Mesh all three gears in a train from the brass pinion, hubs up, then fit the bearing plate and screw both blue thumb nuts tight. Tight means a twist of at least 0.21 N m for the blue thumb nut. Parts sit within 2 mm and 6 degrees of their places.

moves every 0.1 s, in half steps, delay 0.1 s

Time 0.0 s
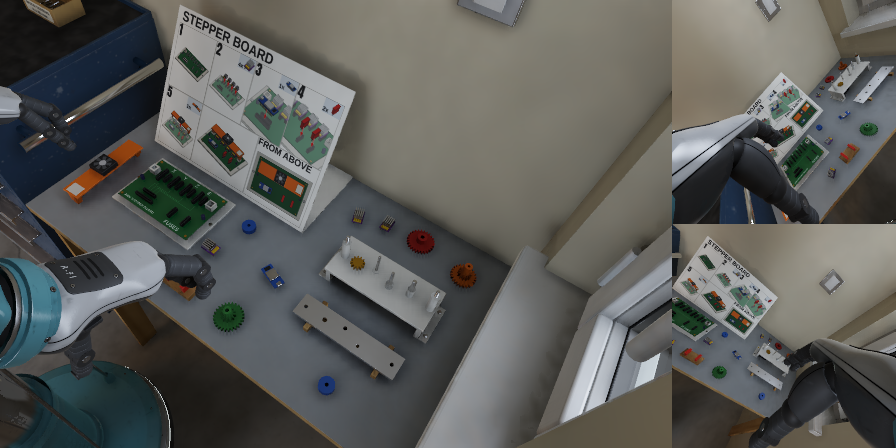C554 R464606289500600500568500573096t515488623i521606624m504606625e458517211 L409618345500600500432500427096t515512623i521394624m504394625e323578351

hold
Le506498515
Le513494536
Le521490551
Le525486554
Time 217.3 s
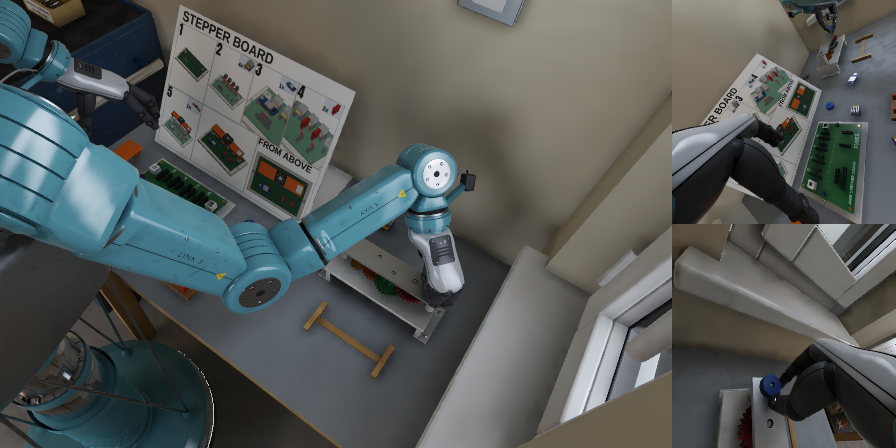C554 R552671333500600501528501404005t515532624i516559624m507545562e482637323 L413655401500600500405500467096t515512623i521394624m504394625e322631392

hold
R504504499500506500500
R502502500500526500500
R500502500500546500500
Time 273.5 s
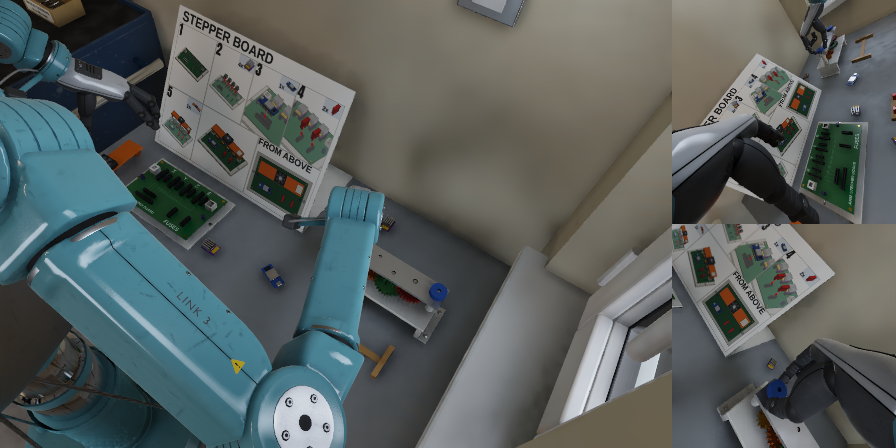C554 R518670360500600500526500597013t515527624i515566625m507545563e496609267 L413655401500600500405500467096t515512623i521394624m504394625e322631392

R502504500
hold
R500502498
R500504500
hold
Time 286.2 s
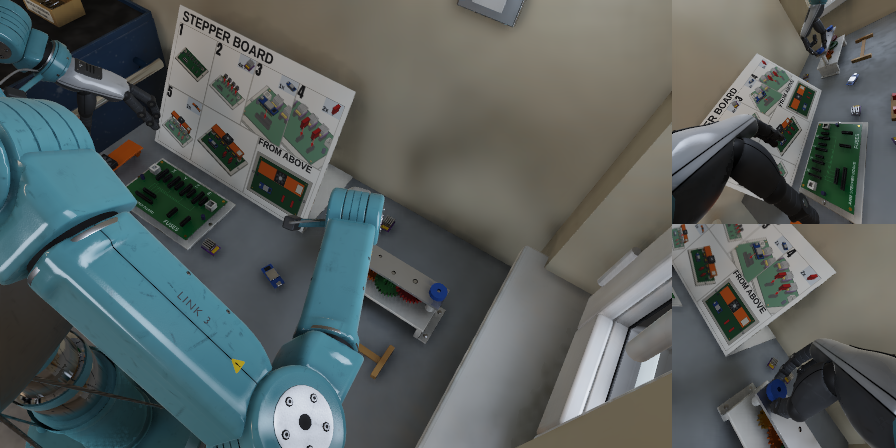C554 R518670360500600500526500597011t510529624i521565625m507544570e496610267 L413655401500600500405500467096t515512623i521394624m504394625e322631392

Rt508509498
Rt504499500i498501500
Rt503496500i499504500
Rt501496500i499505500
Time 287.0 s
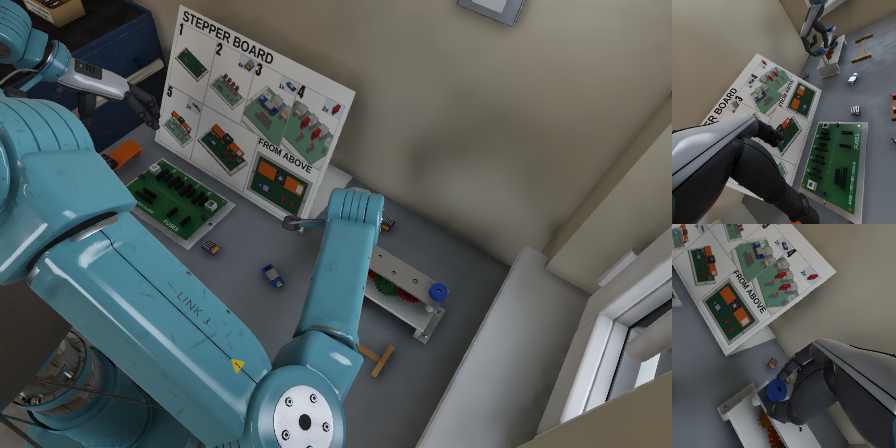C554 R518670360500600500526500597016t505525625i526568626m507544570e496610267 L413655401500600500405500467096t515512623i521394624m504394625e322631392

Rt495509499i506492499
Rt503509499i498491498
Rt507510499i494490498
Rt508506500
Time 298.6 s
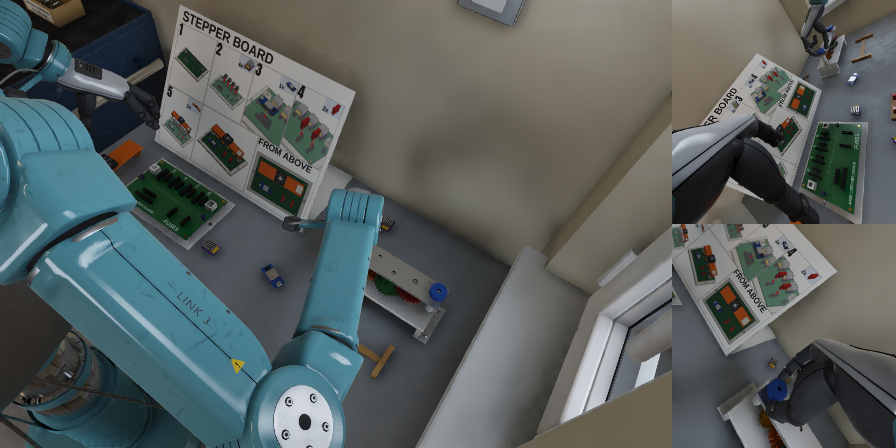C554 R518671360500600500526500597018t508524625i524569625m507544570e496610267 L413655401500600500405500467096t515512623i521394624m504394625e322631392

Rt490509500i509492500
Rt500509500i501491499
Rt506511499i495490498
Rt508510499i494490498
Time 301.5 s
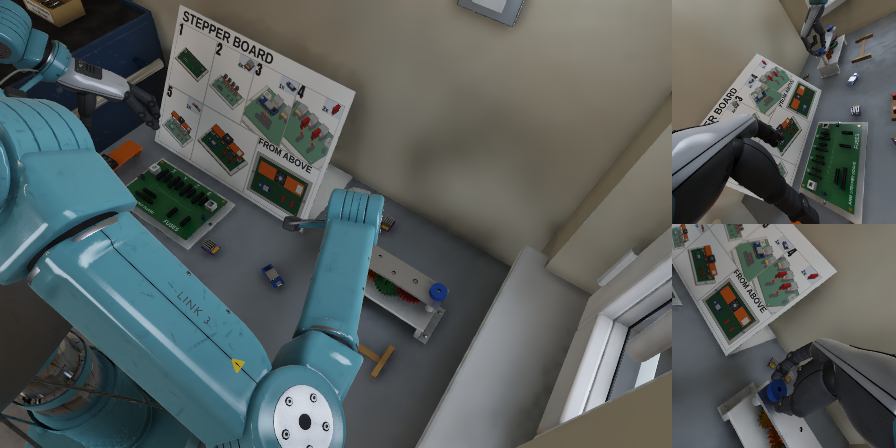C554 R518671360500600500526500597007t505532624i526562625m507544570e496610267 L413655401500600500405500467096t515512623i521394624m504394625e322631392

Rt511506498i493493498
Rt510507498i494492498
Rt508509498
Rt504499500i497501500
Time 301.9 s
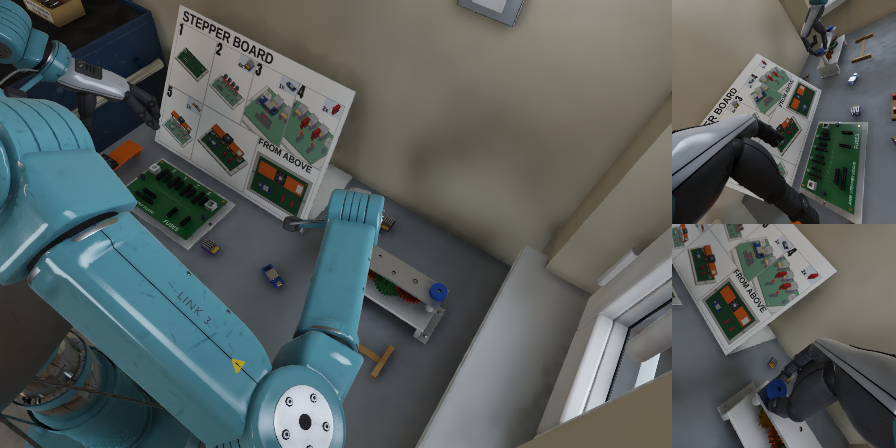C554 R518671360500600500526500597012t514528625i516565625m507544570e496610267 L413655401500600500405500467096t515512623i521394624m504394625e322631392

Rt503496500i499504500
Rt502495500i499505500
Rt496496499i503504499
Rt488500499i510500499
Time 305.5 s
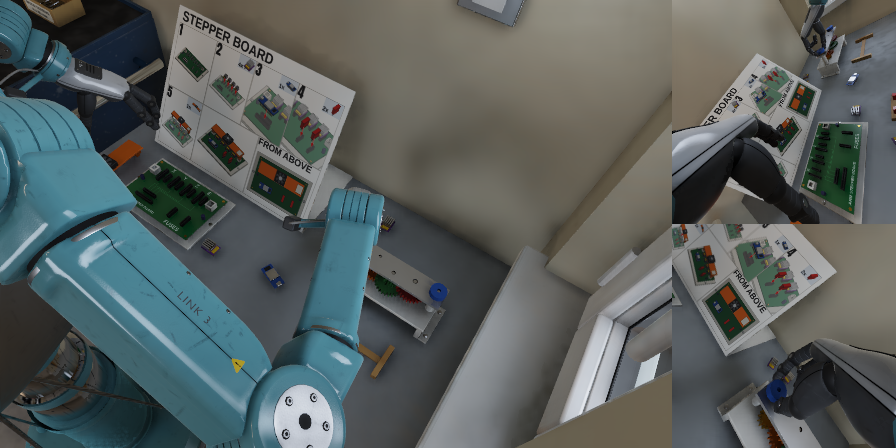C554 R518671360500600500526500597009t507530624i523565625m507545570e496610267 L413655401500600500405500467096t515512623i521394624m504394625e322631392

Rt510508498i495491498
Rt508509498
Rt503498500i498501500
Rt502495500i499504500
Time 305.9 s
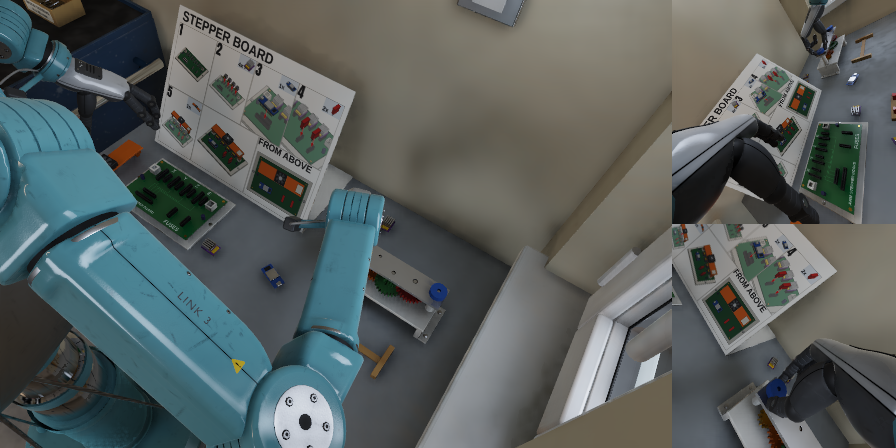C554 R518671360500600500526500597012t516528624i515566625m507544570e496610267 L413655401500600500405500467096t515512623i521394624m504394625e322631392

Rt500495500i499504500
Rt495497500i504503500
Rt487501500i511499500
Rt483505500i516495500
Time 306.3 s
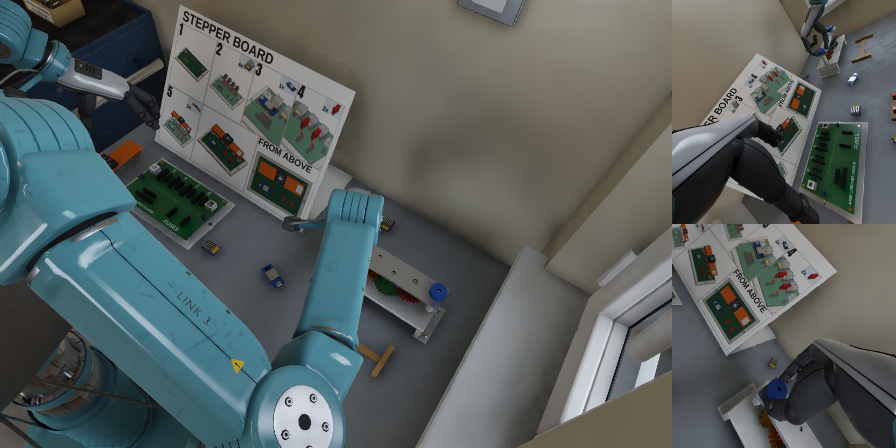C554 R518671360500600500526500597019t514524625i517570625m507544570e496610267 L413655401500600500405500467096t515512623i521394624m504394625e322631392

Rt486508500i514493500
Rt494509499i506492499
Rt503510499i498491498
Rt507510499i494490498
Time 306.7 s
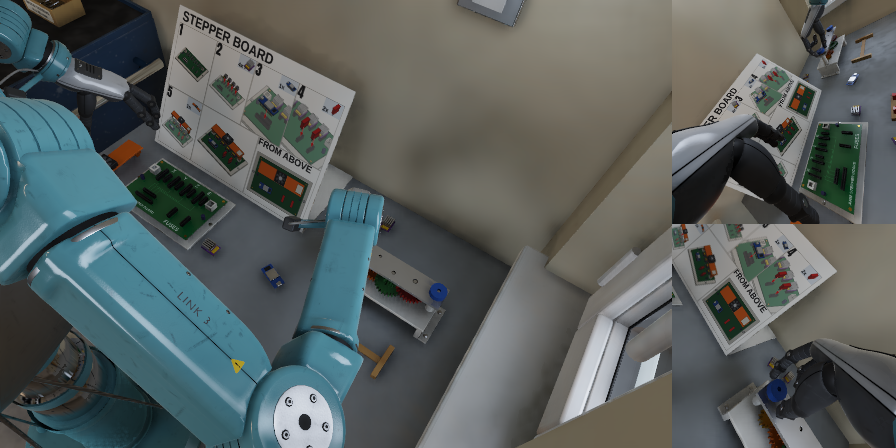C554 R518671360500600500526500597006t499532624i532562625m507544570e496610267 L413655401500600500405500467096t515512623i521394624m504394625e322631392

Rt508506500
Rt507504500i495494498
Rt508504500i495495498
Rt509503499i494495498
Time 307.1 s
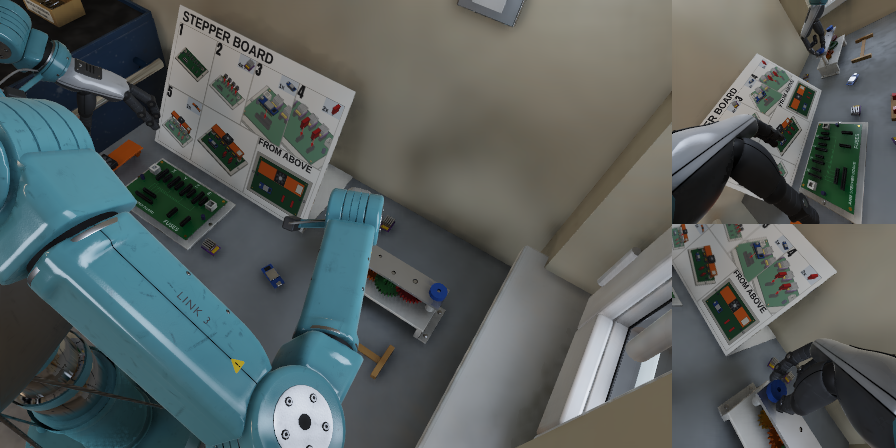C554 R518671360500600500526500597003t503534624i529560625m507544570e496610267 L413655401500600500405500467096t515512623i521394624m504394625e322631392

Rt510504498i493495497
Rt511505498i493494497
Rt511506498i493494497
Rt510507498i494493498
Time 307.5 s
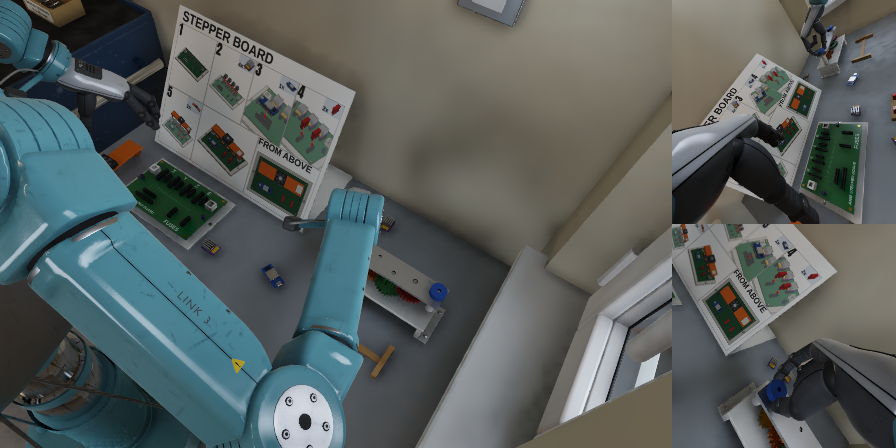C554 R518671360500600500526500597009t508530624i523564625m507544570e496610267 L413655401500600500405500467096t515512623i521394624m504394625e322631392

Rt509508498i496492498
Rt505499500i497501500
Rt503496500i498503500
Rt502495500i499505500
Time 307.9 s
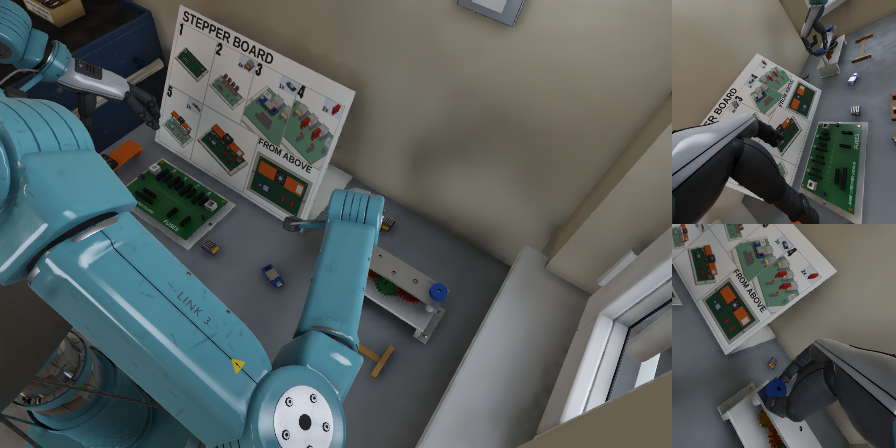C554 R518671360500600500526500597013t516527625i515566625m507544570e496610267 L413655401500600500405500467096t515512623i521394624m504394625e322631392

R500502500t498496500i502504500
Rt490499500i508501500
Rt484504500i515496500
Rt483508500i515493500
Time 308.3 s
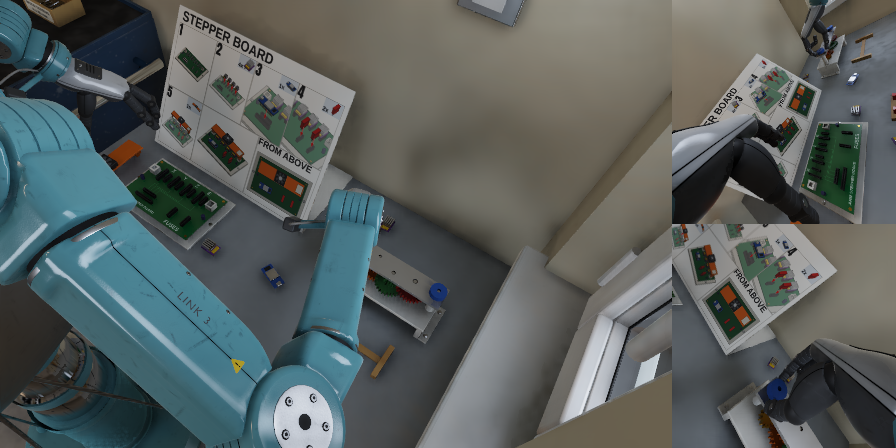C554 R518671360500600500526500597019t514523625i518570625m507544570e496610267 L413655401500600500405500467096t515512623i521394624m504394625e322631392

Rt490509499i509492499
Rt500510499i501491499
Rt506510499i495490498
Rt508509499i494491498
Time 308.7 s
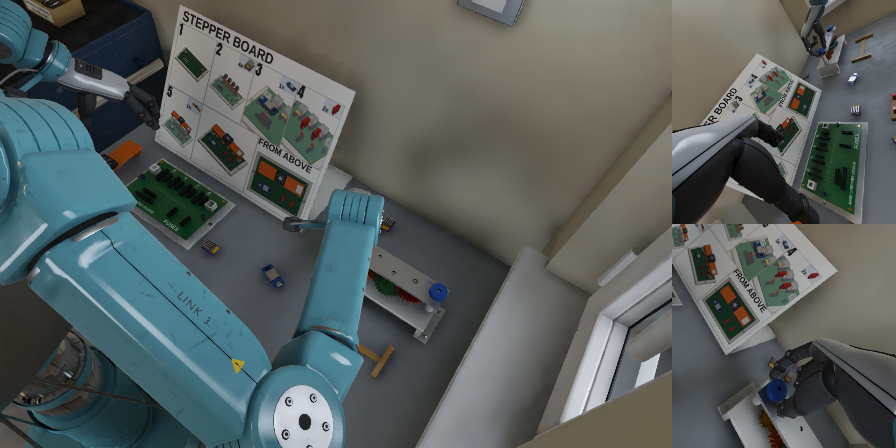C554 R518671360500600500526500597004t500534624i531560625m507544570e496610267 L413655401500600500405500467096t515512623i521394624m504394625e322631392

Rt507505500i495493498
Rt508504500i495494498
Rt509503499i494495498
Rt510503499i493495498
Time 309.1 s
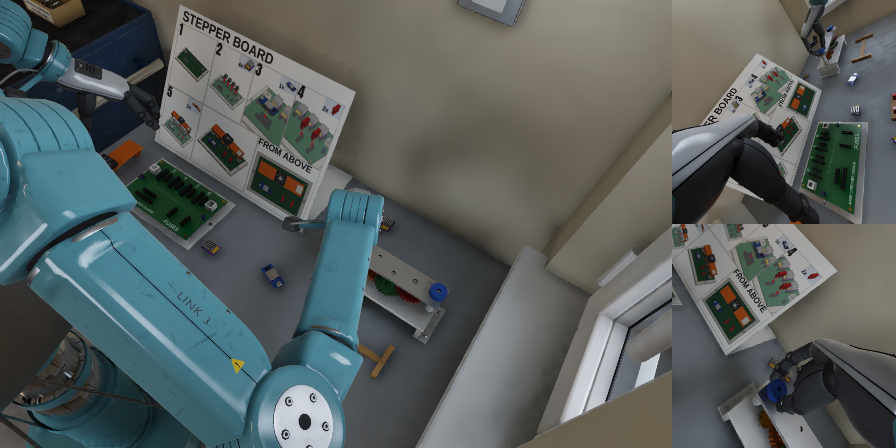C554 R518671360500600500526500597004t503534625i528561625m507544570e496610267 L413655401500600500405500467096t515512623i521394624m504394625e322631392

Rt511504498i493495497
Rt512506498i493494497
Rt511507497i493493497
Rt510508498i495492498
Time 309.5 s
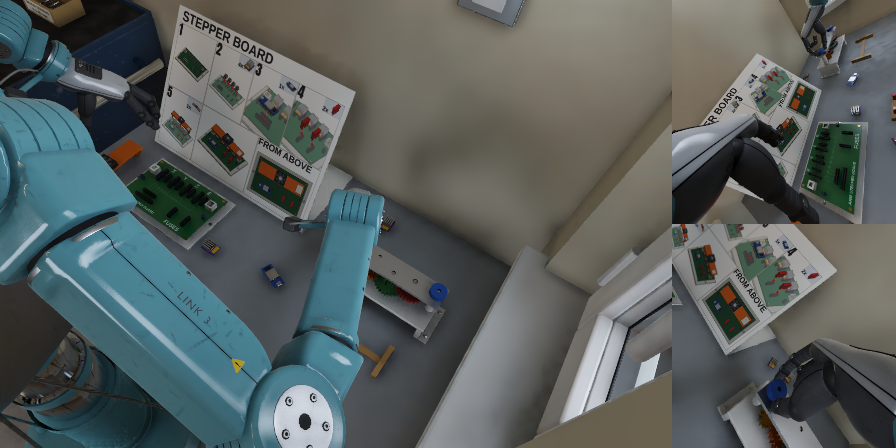C554 R518671360500600500526500597011t510529624i520565625m507544570e496610267 L413655401500600500405500467096t515512623i521394624m504394625e322631392

hold
Rt504498500i498502500
Rt503495500i499505500
Rt501496500
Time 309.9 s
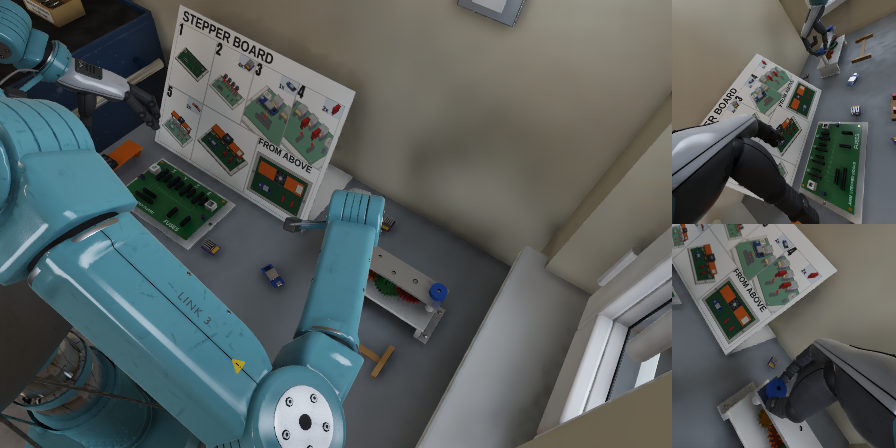C554 R519671360500600500526500597014t516526624i515567625m507545570e496610267 L413655401500600500405500467096t515512623i521394624m504394625e322631392

Rt494498500i506502500
Rt486502500i513498500
Rt482506500i516494500
Rt487508500i512492500
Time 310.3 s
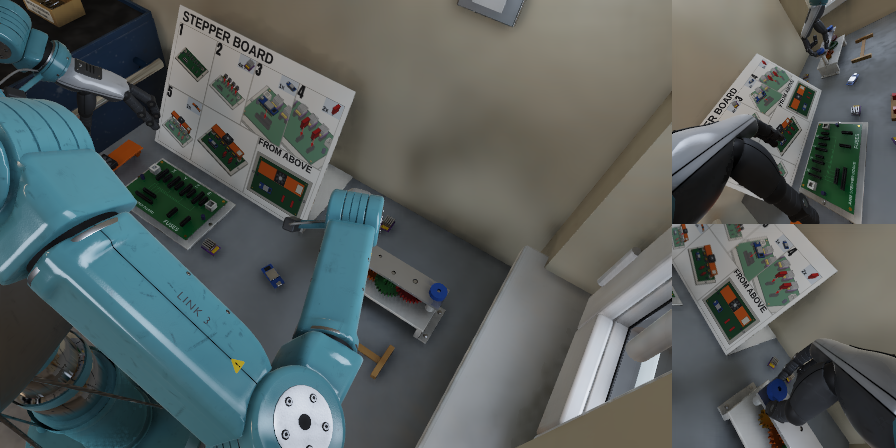C554 R518671360500600500526500597017t508524625i524569625m507544570e496610267 L413655401500600500405500467096t515512623i521394624m504394625e322631392

Rt496509499i504492499
Rt504510499i497491498
Rt508510499i494490498
Rt508506500i495492498
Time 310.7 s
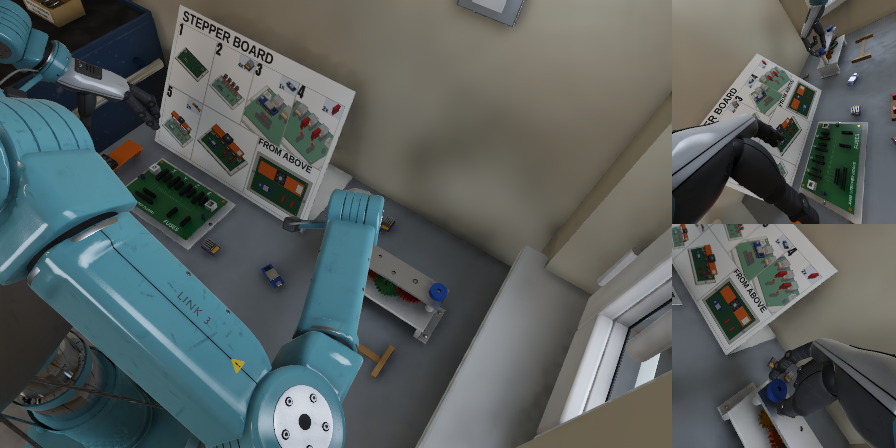C554 R518671360500600500526500597003t501534624i531561625m507544570e496610267 L413655401500600500405500467096t515512623i521394624m504394625e322631392

Rt508504500i495493498
Rt508504499i494494497
Rt510504499i493494498
Rt510504498i492494497
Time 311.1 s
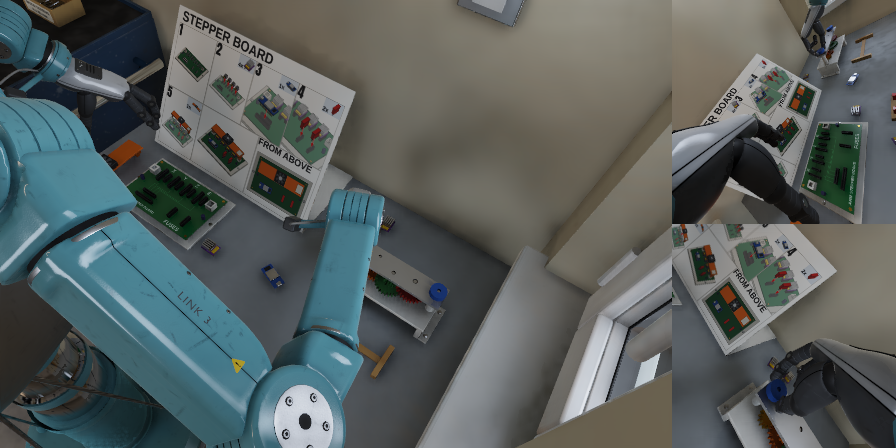C554 R518671360500600500526500597006t503533624i528562625m507544570e496610267 L413655401500600500405500467096t515512623i521394624m504394625e322631392

Rt511505498i492494497
Rt511506498i492493497
Rt510508498i494492498
Rt508509498
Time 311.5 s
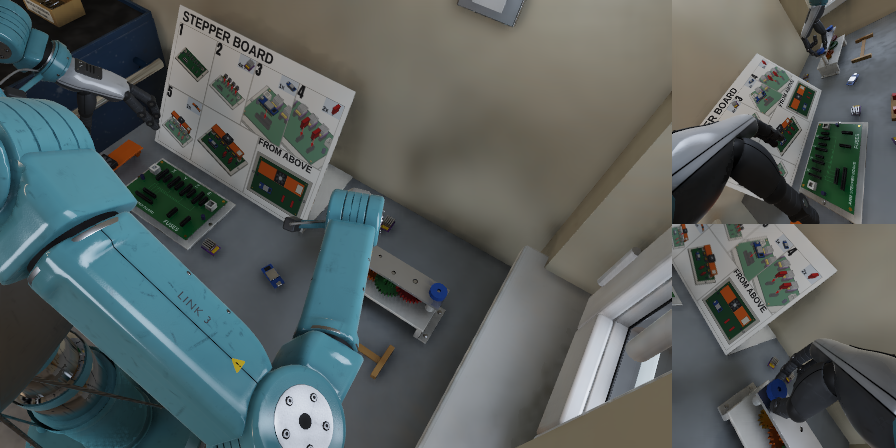C554 R518671360500600500526500597011t513529624i518566625m507544570e496610267 L413655401500600500405500467096t515512623i521394624m504394625e322631392

Rt503499500i498500500
Rt502495500i499504500
Rt501495500i499504500
Rt497496500i503503500
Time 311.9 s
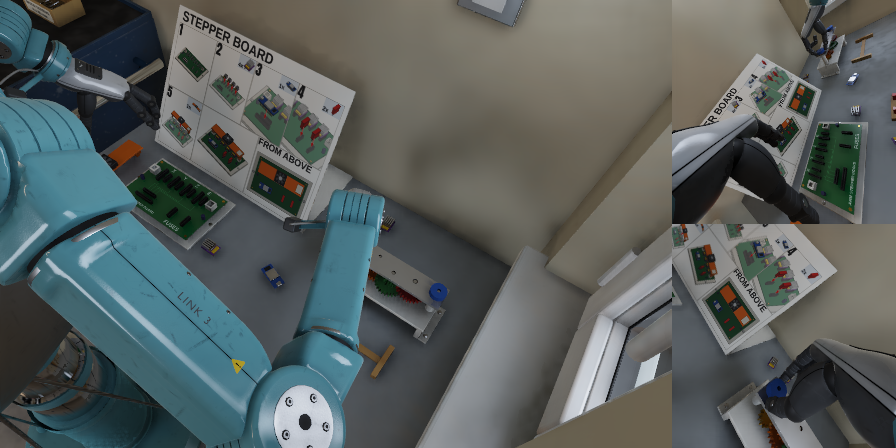C554 R518671360500600500526500597016t517526625i515568625m507544570e496610267 L413655401500600500405500467096t515512623i521394624m504394625e322631392

Rt489500500i510500500
Rt483505500i515495500
Rt484508500i515493500
Rt492509499i507492499
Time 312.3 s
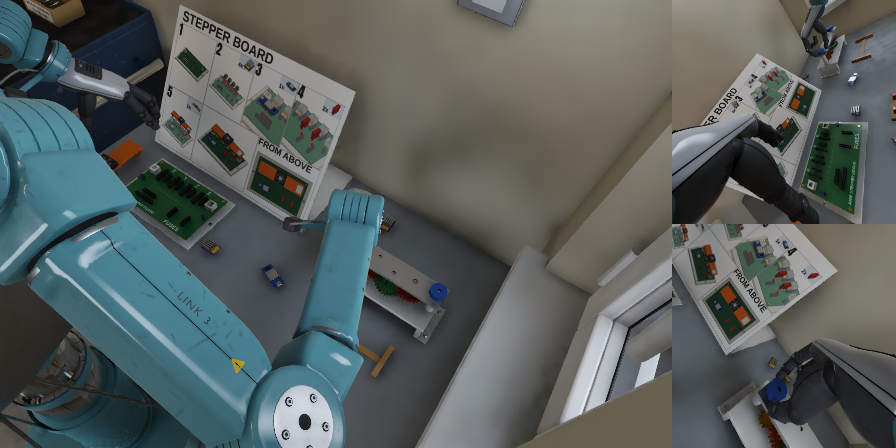C554 R518671360500600500526500597015t504526625i527567625m507544570e496610267 L413655401500600500405500467096t515512623i521394624m504394625e322631392

Rt501510499i499491498
Rt507510499i495490498
Rt509506500i495492499
hold
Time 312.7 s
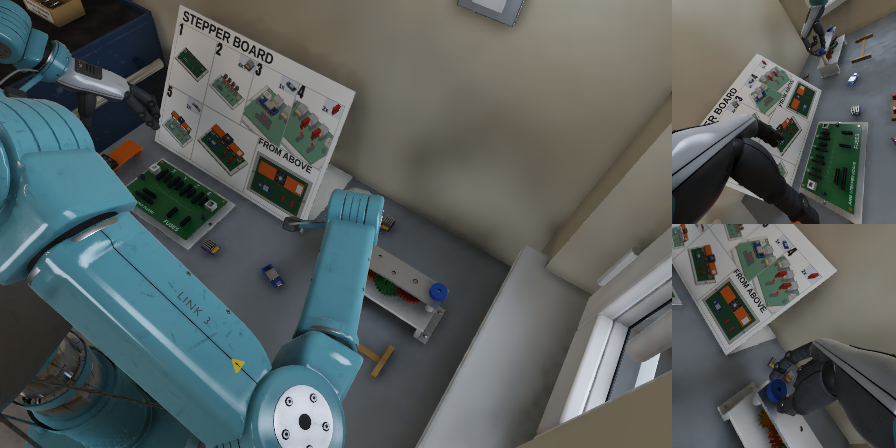C554 R518671360500600500526500597002t501535624i530560625m507544570e496610267 L413655401500600500405500467096t515512623i521394624m504394625e322631392

Rt508503500i495494498
Rt508503499i493495497
Rt510504498i493495497
Rt510504498i492495497
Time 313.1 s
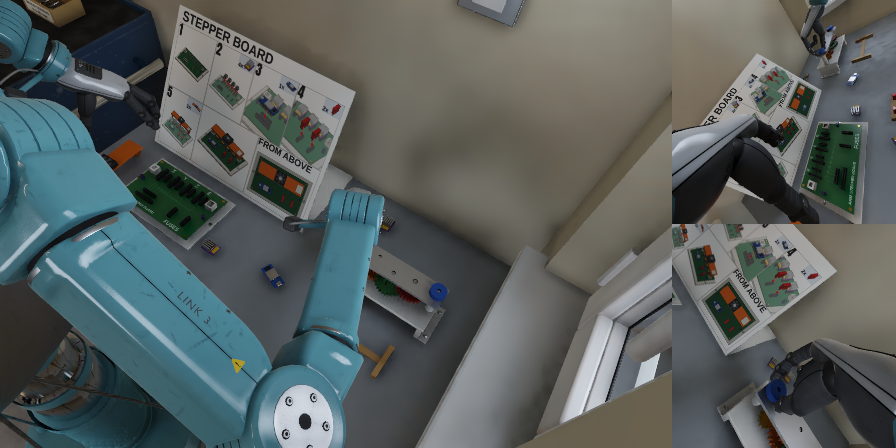C554 R518671360500600500526500597006t505532624i526562625m507544570e496610267 L413655401500600500405500467096t515512623i521394624m504394625e322631392

Rt511506498i493494497
Rt510507498i493493498
Rt510508498
Rt506499500i497501500
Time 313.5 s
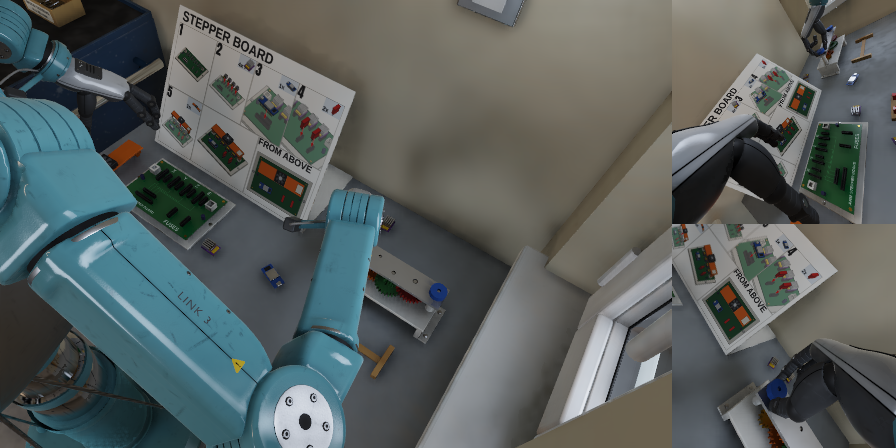C554 R518671360500600500526500597012t513528624i517565625m507544570e496610267 L413655401500600500405500467096t515512623i521394624m504394625e322631392

Rt503497500i498503500
Rt502495500i499505500
Rt499496500i501504500
Rt491498500i507501500
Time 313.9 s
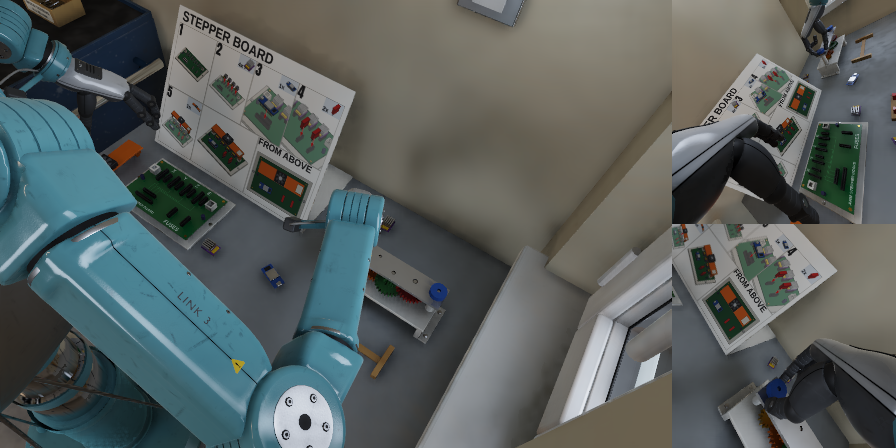C554 R518671360500600500526500597017t517525625i515569625m507544570e496610267 L413655401500600500405500467096t515512623i521394624m504394625e322631392

Rt485503500i514497500
Rt483507500i516493500
Rt489509499i510492499
Rt497509499i502491499
